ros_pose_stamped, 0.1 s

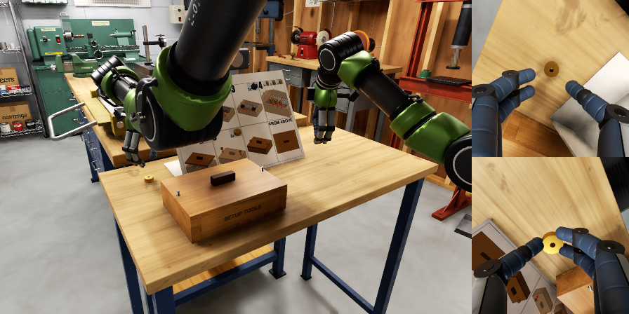R 476 -220 130, 0 0 -100, -87 49 0, 14, tips 0 -16 144, 12 15 145, -12 16 146. L 709 194 75, -1 2 -100, 51 -86 -3, 36, tips 0 27 145, 12 -26 147, -12 -26 146. Base. Camera -76 389 427, 77 -48 -41, -53 -85 0
right_pose: {position: {x: 0.4764, y: -0.2201, z: 0.1302}, orientation: {x: -0.504, y: 0.864, z: 0.001, w: 0.002}}
right_gripper: {position: 0.0143}
right_thumb: {thumb_x: 0.0000, thumb_y: -0.0159, thumb_z: 0.1436}
right_index: {index_x: 0.0115, index_y: 0.0146, index_z: 0.1454}
right_middle: {middle_x: -0.0115, middle_y: 0.0163, middle_z: 0.1456}
left_pose: {position: {x: 0.7086, y: 0.1938, z: 0.0749}, orientation: {x: -0.965, y: -0.262, z: 0.004, w: 0.012}}
left_gripper: {position: 0.0363}
left_thumb: {thumb_x: 0.0000, thumb_y: 0.0273, thumb_z: 0.1455}
left_index: {index_x: 0.0115, index_y: -0.0261, index_z: 0.1468}
left_middle: {middle_x: -0.0115, middle_y: -0.0259, middle_z: 0.1464}
base: {forward: 0.0000, left: 0.0000, turn_left: 0.000}

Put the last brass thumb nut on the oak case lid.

right_pose: {position: {x: 0.4764, y: -0.2201, z: 0.1304}, orientation: {x: -0.505, y: 0.863, z: 0.001, w: 0.002}}
right_gripper: {position: 0.0000}
right_thumb: {thumb_x: 0.0000, thumb_y: -0.0008, thumb_z: 0.1375}
right_index: {index_x: 0.0115, index_y: 0.0008, index_z: 0.1395}
right_middle: {middle_x: -0.0115, middle_y: 0.0008, middle_z: 0.1396}
left_pose: {position: {x: 0.7074, y: 0.1919, z: 0.0419}, orientation: {x: -0.965, y: -0.262, z: 0.003, w: 0.012}}
left_gripper: {position: 0.0376}
left_thumb: {thumb_x: 0.0000, thumb_y: 0.0281, thumb_z: 0.1454}
left_index: {index_x: 0.0115, index_y: -0.0270, index_z: 0.1467}
left_middle: {middle_x: -0.0115, middle_y: -0.0269, middle_z: 0.1464}
base: {forward: 0.0000, left: 0.0001, turn_left: 0.000}
